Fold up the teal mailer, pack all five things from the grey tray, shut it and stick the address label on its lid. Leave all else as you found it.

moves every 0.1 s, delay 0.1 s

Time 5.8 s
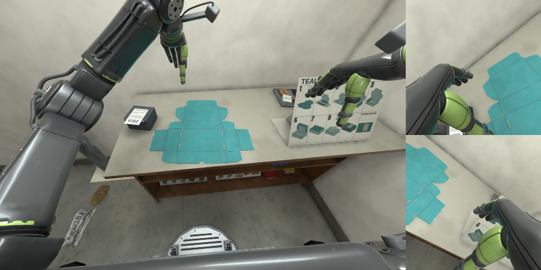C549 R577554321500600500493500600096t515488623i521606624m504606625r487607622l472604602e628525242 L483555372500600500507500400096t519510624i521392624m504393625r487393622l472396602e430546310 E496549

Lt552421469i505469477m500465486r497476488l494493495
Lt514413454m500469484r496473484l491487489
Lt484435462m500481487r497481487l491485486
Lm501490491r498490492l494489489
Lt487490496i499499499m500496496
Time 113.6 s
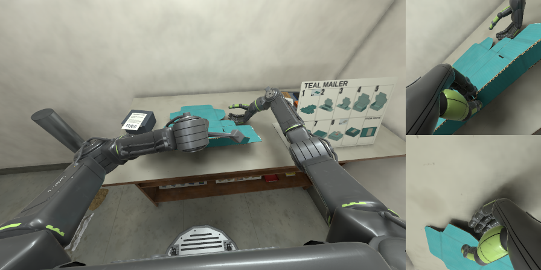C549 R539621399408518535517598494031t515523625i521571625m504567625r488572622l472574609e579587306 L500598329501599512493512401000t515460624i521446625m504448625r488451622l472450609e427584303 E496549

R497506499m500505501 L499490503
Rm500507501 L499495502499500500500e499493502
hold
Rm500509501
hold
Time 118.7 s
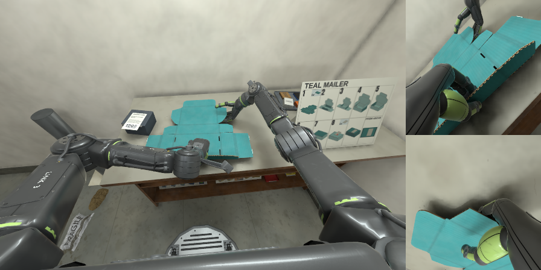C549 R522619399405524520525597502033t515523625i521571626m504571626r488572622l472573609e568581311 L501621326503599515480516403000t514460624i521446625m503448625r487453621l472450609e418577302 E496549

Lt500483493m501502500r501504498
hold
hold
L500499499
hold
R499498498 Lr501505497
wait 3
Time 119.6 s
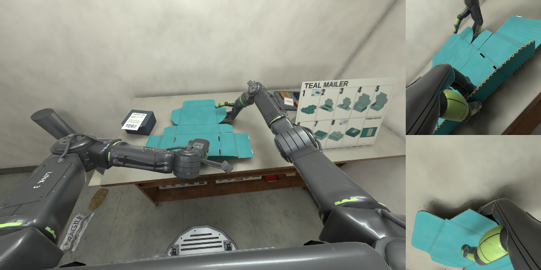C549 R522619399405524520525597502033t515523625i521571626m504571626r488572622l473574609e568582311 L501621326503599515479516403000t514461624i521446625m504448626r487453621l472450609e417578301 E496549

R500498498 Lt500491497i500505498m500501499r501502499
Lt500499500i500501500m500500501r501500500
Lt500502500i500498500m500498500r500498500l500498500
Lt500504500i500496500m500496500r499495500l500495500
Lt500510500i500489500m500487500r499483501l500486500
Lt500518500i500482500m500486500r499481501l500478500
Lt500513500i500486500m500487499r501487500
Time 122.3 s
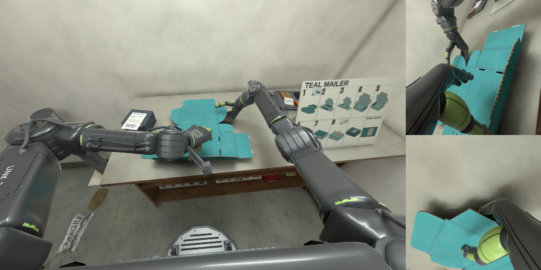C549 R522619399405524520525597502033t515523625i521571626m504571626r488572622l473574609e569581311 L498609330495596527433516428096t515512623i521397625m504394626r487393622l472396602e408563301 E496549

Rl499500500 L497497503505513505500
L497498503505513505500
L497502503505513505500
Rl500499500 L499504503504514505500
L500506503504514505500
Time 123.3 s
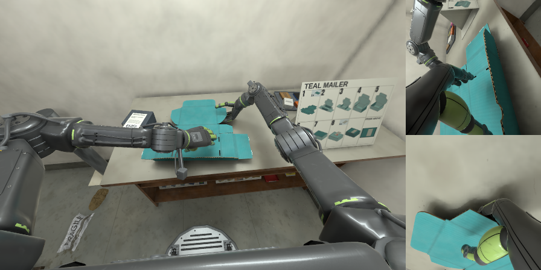C549 R522619399405524520525597502033t515523625i521571626m504571626r488572622l472573609e568582311 L498615335495589545404508473096t515512623i521397625m504394626r487393622l472396602e403557299 E496549

L500508503504512505500
L501515505503510504500e506496504
L501522507501506503500
L501522505
Rl500500501 L500516503
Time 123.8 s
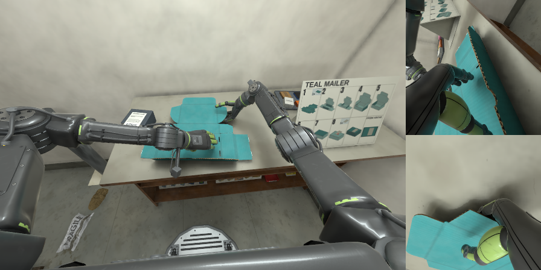C549 R522618399405524520525597502033t515523625i521571626m504571626r488572622l473573609e569582311 L498622339496587549401501490096t515512623i521397625m504394626r487393622l472396602e405554300 E496549

L500509501
Rl499500501
hold
hold
hold
Rl500500499
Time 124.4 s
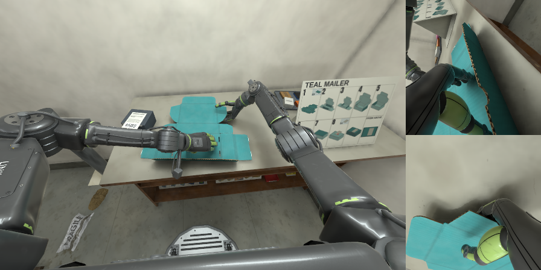C549 R522618399405524520525597502033t515523625i521571626m504571626r488572622l472574610e569581311 L498626340496587549401502490096t515512623i521397625m504394626r487393622l472396602e406558300 E496549

hold
hold
L500500499
L500503499
Rl501499500 L500506499
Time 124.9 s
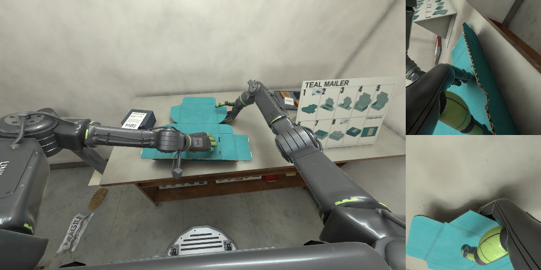C549 R522618399405524520525597502033t515523625i521571626m504571626r488572622l472574609e569581311 L498626340496587549401502490096t515512623i521397625m504394626r487393622l472396602e406558300 E496549

L500506499i500497499
L500506499
Rl500498501 L500507499i501497499
L500507499500500501500
L499507499t501500500i503497499
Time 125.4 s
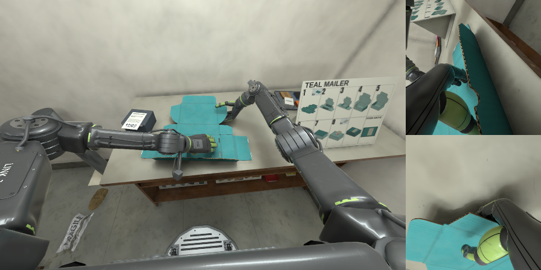C549 R522618399405524520525597502033t515523625i521571626m504571626r488572622l473575609e569582311 L499628340497587550401503490096t514512623i519395624m504394626r487393622l472396602e406560300 E496549

Rl500497500 L499508500
Rl500496500 L499508500
L499508500t503499501i505497500
L499509500i505497499
Rl501496500
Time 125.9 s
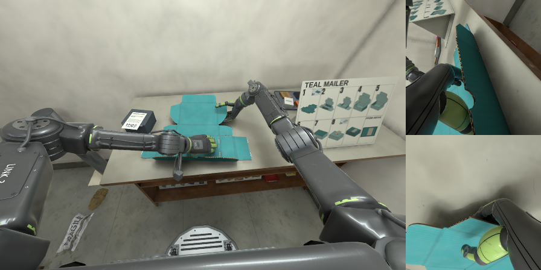C549 R522618399405524520525597502033t515523625i521571626m504571626r488572622l472575609e569582312 L499629340497586550401503490096t513513623i519394624m504394626r487393622l472396602e406561300 E496549

Rl501495500 Lt504498501i506498500
L498508499
Rl501495499 Lt505498501i507499500
Lt505497501
R500498498501501501500 L498509499t505497501i507500500
R501496496504503502500l501496500 L498510499t505497501
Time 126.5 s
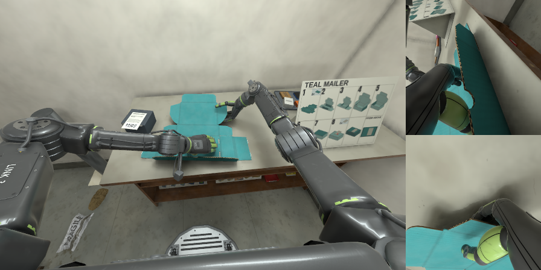C549 R522618399405524520525597502033t515523625i521571626m504571626r488572622l472574609e569582312 L499629340497586550401503489096t514513623i520393624m504394626r487393622l472396602e406562300 E496549

R503495492506505502500e521519484 Lt506497502
R504494489508506503500 Lt506496502i507501501
R503492489510504504500 Li507502501
R502491489511500504500 L498511498
R501488490512498504500l497497500 Li507502501
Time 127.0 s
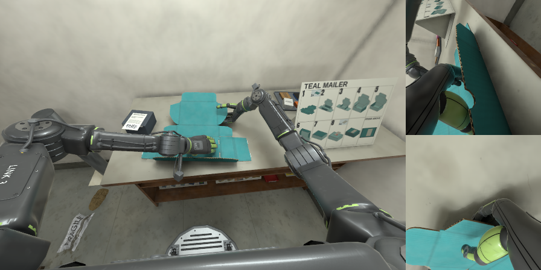C549 R523617396406516530521597514033t515523625i521571626m504571626r488572622l475573609e579593303 L499630340497586551401503489096t514513623i521393624m504394626r487393622l472396602e406563300 E496549

R500489491512497504500 Lt506496502i507503501
R500490490512496503500l496497500 Lt506495502
R499490489512494503500
R500489489512494502500l496497500 Lt507495502i507504501
R500489489512494502500 Li506505501
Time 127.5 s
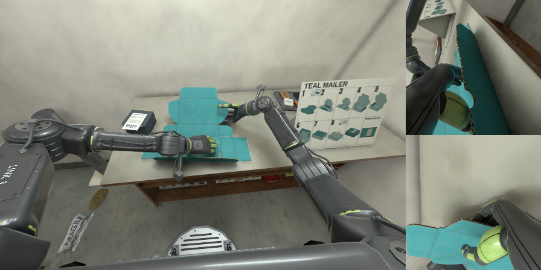C549 R523610391404503526513592537033t515523625i521571626m504571626r488572622l474573609e584600295 L499630340497586551401503489096t514513623i521393623m504394626r487393622l472396602e406563300 E496549

R499490489512494501500l496497500 Lt507494502i506506502
R499491488512494500500 Li506508503
R499491487512494500500l497498500 L498511498i506511504
R499492487511494499500 Li505512504
R498493487511494499500 Lt507492503i505512504
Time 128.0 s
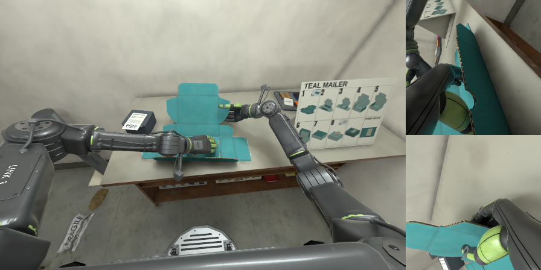C549 R522604385401497516507580559033t515523625i521571626m504571626r488572622l472573609e587604290 L499630341497586551401503490096t515514622i521393624m504394626r487393622l472396602e406563300 E496549

R499494488512494499500 Li505513503
R499495487512494499500 Lt507491503
R498495486512494497500 Lt507491503
R498495485511494496500 Lt507490503
R498495485511495496500 Li505514504
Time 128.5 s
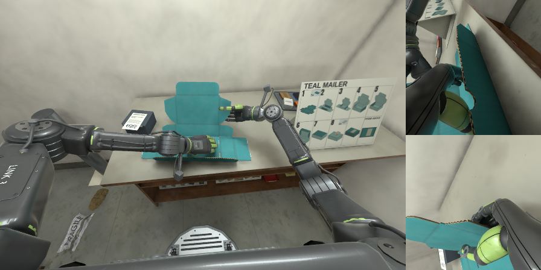C549 R521600378400497505502565576033t515523625i521571626m504571626r488572622l471573609e589607286 L499630341498586551401504490096t515514622i521394624m504394626r487393622l472396602e406563300 E496549

R498495484511495495500r500499499 Li505515504
R497495484512495495500l498497501e509502492 Lt508489504
R497497483512496495500 Lt508488504
R497498482511496495500l499497500
R497498482511496495500
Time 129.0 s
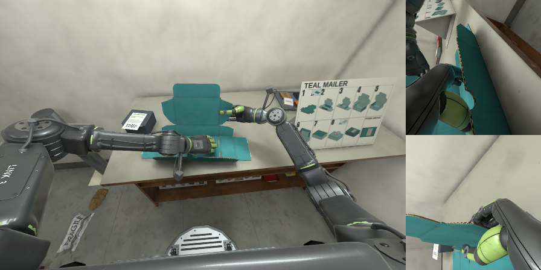C549 R520597370400506496499546589033t515523625i521571626m504571626r488571621l471573610e593608281 L499629341498586551401504490096t515514622i521395624m504394626r487393622l472396602e406562301 E496549

R497499483512497495500l499498500 Lt507488504
R497499483512497495500r500500501l500498500
R498500483511497494500
R498501483511498494500 Lt508488504
R497502483512498494500 Lt508487504
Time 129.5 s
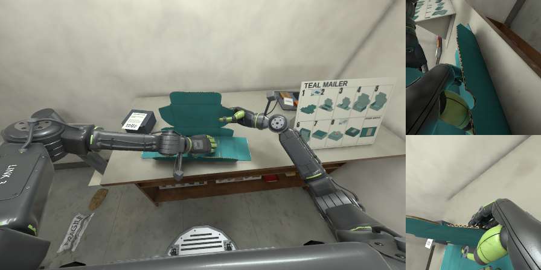C549 R519597361402517493497525597033t515523625i521571626m504571626r488572622l471572610e597609275 L499629341498586551401504490096t515513622i521395624m504394626r487393622l472396602e406562301 E496549

R497502485510498495500
R498501488507498496500
R498500493504499498500l499498499
R499499497502500499500
R499499499 Lt508487504
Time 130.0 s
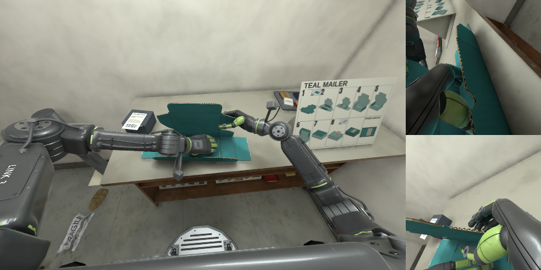C549 R518599354404527493496509599033t515523625i521571626m504571626r488572622l471572610e599611270 L499629341498586551401504490096t515513623i521394624m504394626r487393622l472396602e406562301 E496549

Rl499499500
hold
R500500498500500500500 Lt507487503
R499502496502500499500
R498502495503500498500 Lt507488503
R498502494503500497500
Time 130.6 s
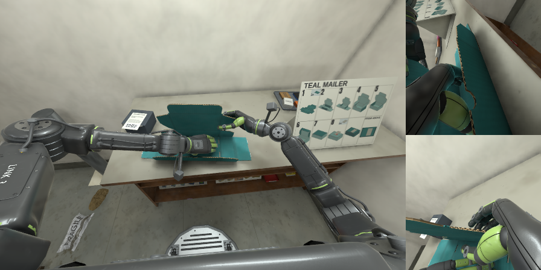C549 R518599353404528494496507600033t515523625i521571626m504571626r488572622l470573609e599611269 L499629341497586551401503490096t515513623i521395624m504394626r487393622l472396602e406562301 E496549

R499503494503500497500 Lt508487503
R499503494504500498500r500500499l499498500
R498502494504500498500
R498502494503500498500l498498501 Lt508486504
R498502494503500498500
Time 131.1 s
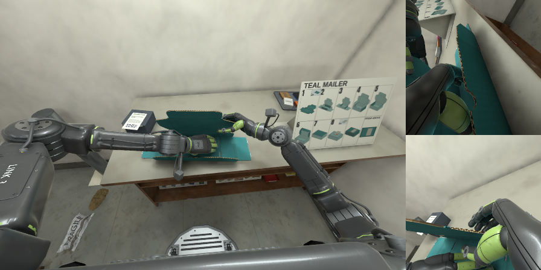C549 R517600351405532496496500600033t515523625i521571626m504571626r488572621l470573609e601611266 L499629341497586551401503490096t515513622i521395624m504394626r487393622l472396602e406562301 E496549

R499503494503500498500
R499504495503500498500
R498504496504500498500
R498504496504500498500
R498504495503501498500
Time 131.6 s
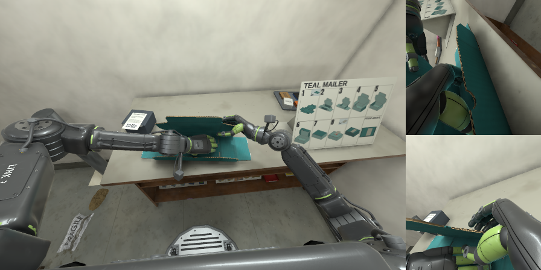C549 R517602348407536499496492600033t515523625i521571626m504571626r488572621l470573610e601612263 L499629341497586551401503490096t515512623i521395624m504394626r487393622l472396602e406562301 E496549

R498504495503501498500l498498499
R498503495503500499500r500500501
R498504495503500499500
R498504495503500498500 Lt508486504
R498504494502500498500t500500499i500500499r500499500
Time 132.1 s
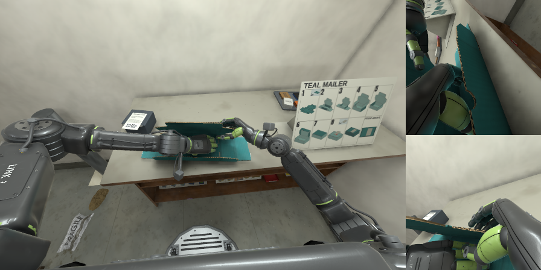C549 R517604346408539502496485599033t515523625i521571626m504571626r488572622l470573609e602613260 L499629341497586551401503490096t515512623i521395624m504394626r487393622l472396602e406562301 E496549

R499504494502501498500
R499504495503501498500
R498504495503500498500r500498499
R498504495503500498500m500499499l499495500
R499504496503501498500t500505500i500498500m500498499l501496500 Lt508488503
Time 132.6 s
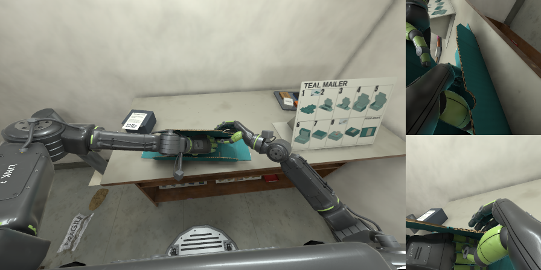C549 R516606343409542506496478598034t515522624i521571625m504571626r488572622l470573609e602613257 L499629341498586551401503490096t515512623i521395624m504394626r487393622l472396602e406562301 E496549

R498505496503501498500t501509499i500496499m500497499l502496500
R498505495502500498500t501511498i500495499m500497499
R498505494502500498500t500505499i500498500m500498500r500499500l501498500
R499499501499500500500t500501500i500499500m500497500r500499500 Lt509488503
Rt500498501m500496500r500499500l501499500
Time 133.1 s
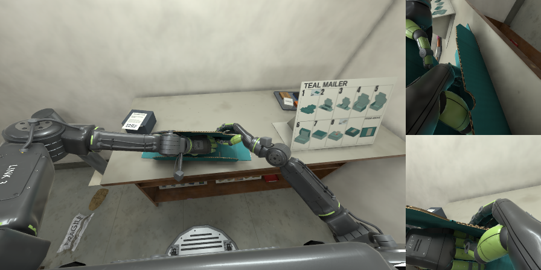C549 R516607341411545510496471596021t516532622i521567624m504570625r488574622l472574609e603614254 L499629341497586551401503490096t514512623i521395624m504394626r487393622l472396602e406563301 E496549

Ri500499500
Rt500501500i500499500m500496499r500499500
Rt500501500 Lt510488503
Ri500499500
Rt500499500l499500500
Rt500498501i500501501m500497500
Rt499497501
Rt500497501
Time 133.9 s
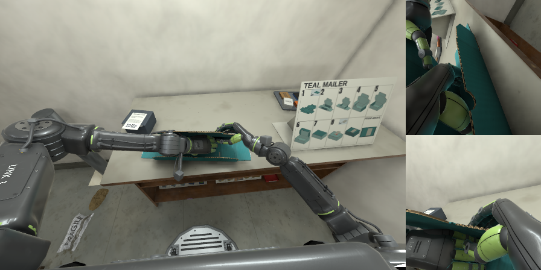C549 R516607342411544509496473596024t515529624i521567625m504569626r488574622l472575609e602614255 L499629341497586551401503490096t515512623i521395624m504394626r487393622l472396602e406562301 E496549

Rt500497500i500501500l501499500
Rt500494500i500504500m500503499r500497500
Rl501498500
Rl500498500
Rr500496499
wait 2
Rm500499500r499496499l500498500
hold
Rr500495499
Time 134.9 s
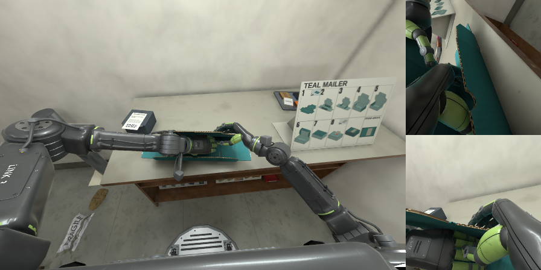C549 R516607342411544509496473596033t515523624i521571625m504571625r487573622l472574609e602614255 L499629341497586551401503490096t515512623i521395624m504394626r487393622l472396602e406562301 E496549

Rr500495499l500498500 Lt510488503
hold
Rl500497500
Rr500495499
Rr500494499 Lt510489503
Lt510490503
Rr501494499
Lt510491503
hold
Li505514503
hold
Rl501499499
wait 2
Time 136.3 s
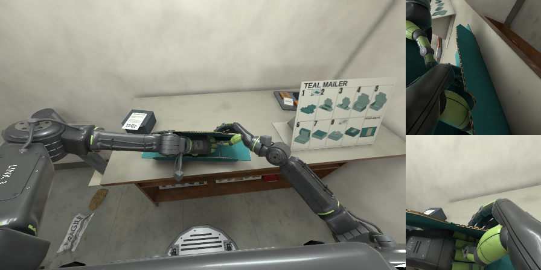C549 R516607342411544509496473596033t515523624i521571625m504571625r488572622l473573609e602614255 L499629341498586551401504490096t515512623i521395624m504394626r487393622l472396602e406563301 E496549

Rr500494499l500499500
Lt510491503
hold
Rl499499501
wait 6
Rr500494498
hold
hold
Rl499499499
hold
hold
Rl500499500
Lt510491502
Rr500493499
hold
Rl500499501
hold
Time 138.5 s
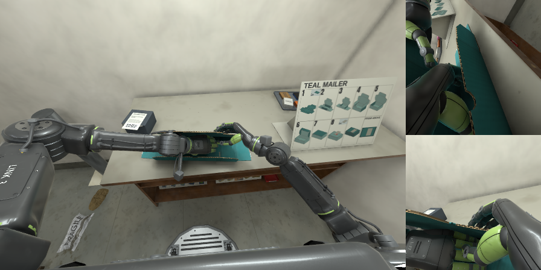C549 R516607342411544509496472596033t515523624i521571625m504571625r487572622l473573609e602614255 L499629341498586551401503490096t515513623i521395624m504394626r487393622l472396602e406563301 E496549

Lt511490503
hold
hold
Lt511490503
hold
hold
Rl499499499 Lt511490503
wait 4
Rr501494498
Rl500500501
hold
hold
Rl500499500
hold
hold
Rr500493499 Lt510490502i506514503
hold
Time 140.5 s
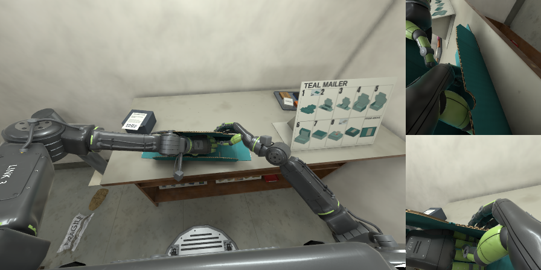C549 R516607342411544509496473596033t515523624i521571625m504571625r488572621l473574609e602614255 L499629341498586551401503490096t515512623i521395624m504394626r487393622l472396602e406563301 E496549

Lt510490502
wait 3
Rl500499499
Lt510489503i505514504
hold
Rl500499500
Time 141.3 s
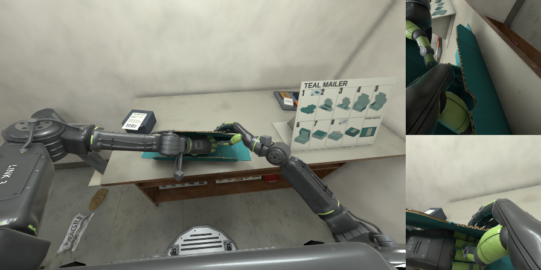C549 R516607342411544509496473596033t515523624i521571625m504571625r488572622l473573609e602614255 L499629341498586551401503490096t515513622i521395624m504394626r487393622l472396602e406563301 E496549

Li505514503
hold
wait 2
Rr500493499l500499501 Lt510490503
Lt510491503
Lt510492502
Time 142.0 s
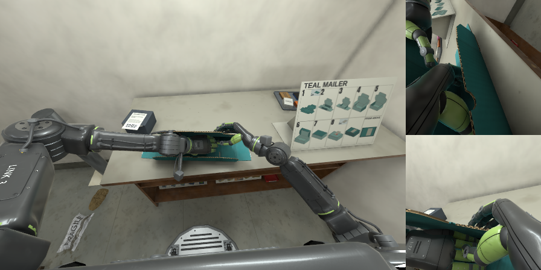C549 R516607342411544509496473596033t515523624i521571625m504571625r488572622l473573609e602614255 L499629341498586551401503490096t515513623i521395624m504394626r487393622l472396602e406563301 E496549

hold
hold
Rr500494498l499499500
hold
hold
Lt510492502
Rl500499499
Lt510493502i504513503
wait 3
Lt510494502
hold
Rl500500501 Lt510494501
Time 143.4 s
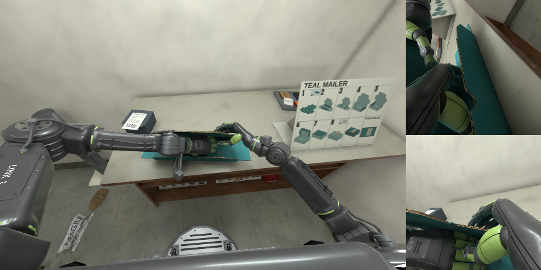C549 R516607342411544509496473596033t515523624i521571625m504571625r487571621l472573609e602614255 L499629341498586551401503490096t515513623i521396624m504394626r487393622l472396602e406563301 E496549

R500500501498500500500
R501497504495500502500 Lt510495501
R502495509491500504500
R503493513488499506500
R503491517486499507500 Lt510496501
R503491519485499507500r500498499 Lt509496501
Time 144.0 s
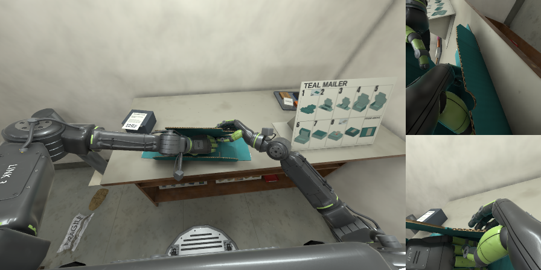C549 R517605345408540503496483599033t515523624i521571625m504571625r487568621l473573610e602613259 L499629341498586551401503490096t515513622i521395624m504394626r487393622l472396602e406562301 E496549

R503492520485499507500r500499500
R502492520486500506500r500501500 Lt508496501
R502492520486501506500r500502501 Lt507496501
R502493520486502506500
R502494520486502507500r500502501 Lt506496501
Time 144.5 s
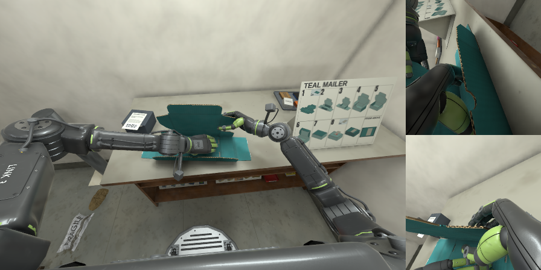C549 R518600355404527493496510599033t515523624i521571625m504571625r487568621l472573610e599610270 L499629341498586551401503490096t515513622i521395624m504394626r487393622l472396602e406562301 E496549

R502496520486503507500
R502498520486504506500r500501500 Lt505495501
R501500520486504506500r500501500
R501502520486504505500 Lt504495500
R501503519486505505500
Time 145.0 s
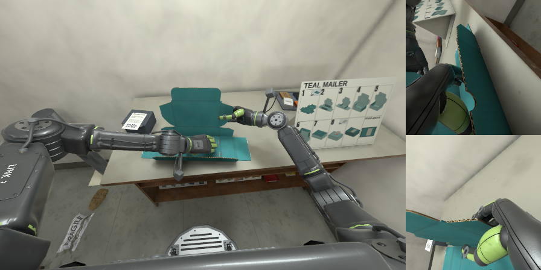C549 R519598366401513493498536593033t515523624i521571625m504571625r487571622l472573610e595608279 L499629341498586551401503490096t514513622i521395624m504394626r487393622l472396602e406562301 E496549

R501503519486506504500 Lt506496501
R502505519487506503500 Lt504495502
R501506518488505502500 Lt505496501
R500505514491504501500 Li505513503
R500502509495503500500 Lt505495501
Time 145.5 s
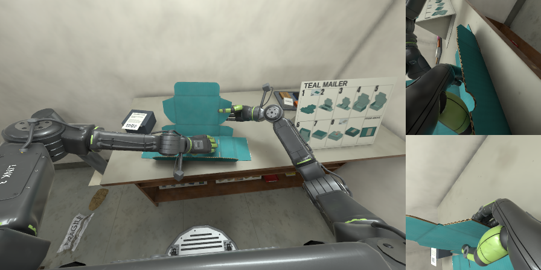C549 R520600377400505500503558581033t515523624i521571625m504571625r487571622l472573610e591606286 L499629341498586551401504490096t514513622i521396624m504394626r487393622l472396602e406563301 E496549

R500501504
hold
hold
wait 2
R499500500
R499501501499500500500
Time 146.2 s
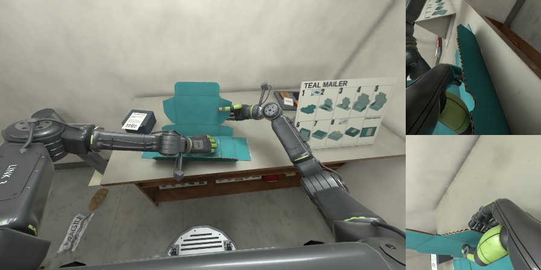C549 R520601379400505503505562579033t515523624i521571625m504571625r487571622l472573610e590605288 L499629341498586551401504490096t514513622i521395624m504394626r487393622l472396602e406562301 E496549

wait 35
Li506514503
hold
hold
hold
hold
hold
hold
hold
hold
Li505514504
hold
hold
Li505513503
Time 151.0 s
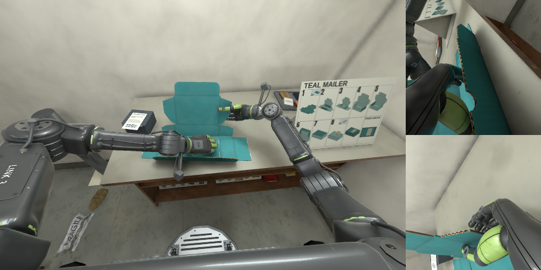C549 R520601379400505503505562578033t515523624i521571625m504571625r487571622l472573610e590605288 L499629341498586551401504489096t514513622i521396625m504394626r487393622l472396602e406563301 E496549

hold
hold
hold
hold
hold
hold
hold
Li504513503
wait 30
R509500500 L496510499498501502500
R520500499 L495508499497501502500
R530499500 L495505499496502501500i505513503
R534497501501500499500 L495502500495502501500
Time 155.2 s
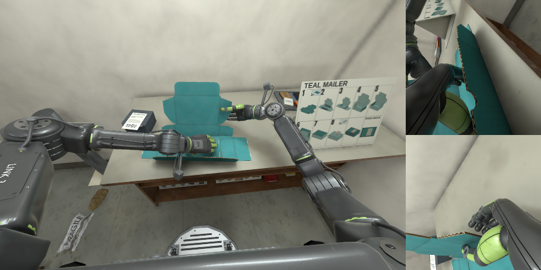C549 R524602379400505503505562578033t515523624i521571625m504571625r487571622l472573610e591604287 L499629340498587549401503490096t514512622i521396624m504394626r487393622l472396602e406561301 E496549

R527497499503498497500 L495500500495502501500i504512503
R518499497505495494500 L495498500495502501500
R510499496507493492500 L495497500496502502500t500500501
R506498495508493491500 L496495500496501502500t498503501
R504499495508492490500 L497494500496501501500t497503501
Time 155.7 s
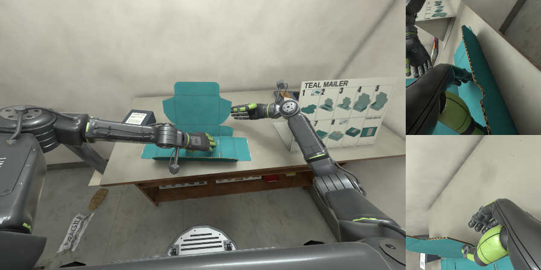C549 R537602378401512497505557582033t515523624i521571625m504571625r487571622l472573610e597601285 L497628340499591542400502494095t518509623i525405627m504394626r487393622l472396602e407553301 E496549

R504499494509492489500 L498492501496502500500t498502500i498497500
R504499494509492490500 L498493500496501500500i496489498
R504499493508492490500 L497495499496500500500t499500500i496488497
R504498493508493490500 L495498499496499500500i497492497
R503498494508492490500 L495498499496499500500i499495498
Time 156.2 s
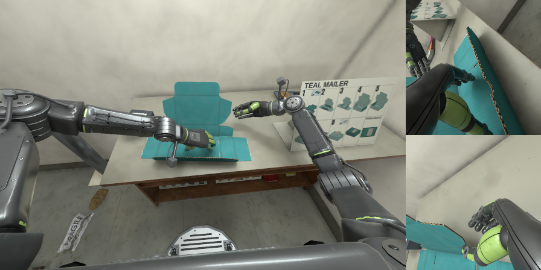C549 R540603375406532486501542591033t515523624i521571625m504571625r487571622l472573610e599598286 L496625340499594535400501495096t516512623i522399626m504394626r487393622l472396602e409545302 E496549

R503498494508492490500 L496499498496499499500e504491501
R503497494509492490500 L496499499496499499500
R503498494509492490500 L496500499496499500500
R503498494508492490500 L496500498496499500500
R503498493508493490500 L496500498496499500500
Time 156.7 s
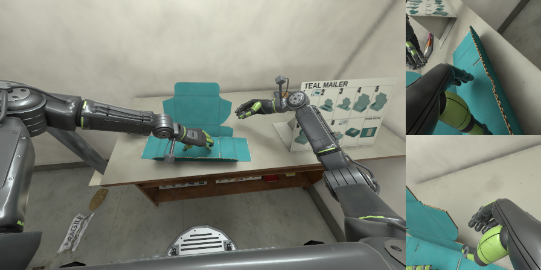C549 R543603372417551480494528596033t515523624i521571625m504571625r487571622l472573610e601595287 L494626340499596528400501493096t515512623i521398625m504394626r487393622l472396602e410542302 E496549

R503498493508493490500 L495499499495499500500
R503498493508492490500 L495499499495499500500
R503497493509492490500 L495499498496499500500
R502499492509492490500 L496500498496499500500
R502500492508492490500 L496500498496499500500
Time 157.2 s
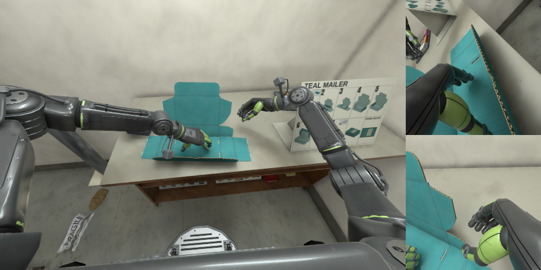C549 R546604369431569478484515598033t515523624i521571625m504571625r487571622l472573610e604592286 L492626340499598519400501491096t515512623i521398625m504394626r487393622l472396602e408544301 E496549

R501501491508492490500 L495499498496499500500
R501501490508492490500 L495499498496499499500
R501502489508492490500 L495500498496499500500
R501502490508492490500 L495500499496499500500
R502502490508492490500 L496499499496499500500
